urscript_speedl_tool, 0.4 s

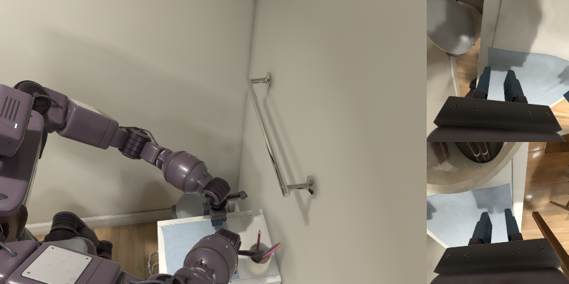R 41 1131 497, -1 100 1, 18 2 -98, 28. L 17 1129 679, 0 100 1, 19 1 -98, 29. Camera 1173, 0 73 68, 100 -1 0

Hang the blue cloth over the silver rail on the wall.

speedl(in_tool([0.007, 0.000, 0.026, 0.00, 0.00, 0.00]), a=5) # right
rq_move(178) # right
speedl(in_tool([0.006, 0.000, 0.025, 0.01, 0.00, -0.01]), a=5) # left
rq_move(177) # left
